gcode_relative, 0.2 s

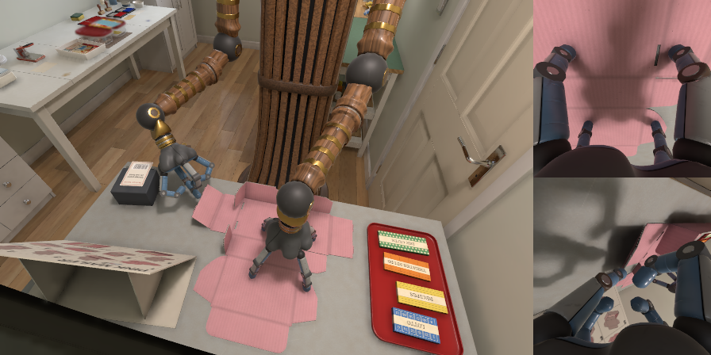R 576 -243 63, 39 57 -72, 40 60 69, 16, tips 0 -1 179, 34 0 132, 0 34 132, -34 0 132. L 703 79 18, 0 0 -100, -70 71 0, 195, tips 0 110 179, 110 0 179, 0 -110 179, -110 0 179. Base. Camera 1044 72 751, -65 -11 -75, -21 98 3

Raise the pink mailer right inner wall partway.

T1 G91 G1 X0.5 Y-14.9 Z-3.9 A0.0 B0.0 C0.0 S12.6
T2 G91 G1 X-0.1 Y0.5 Z0.0 A0.0 B0.0 C0.0 S185.4
M100 (base) 0.0 0.3 0.0
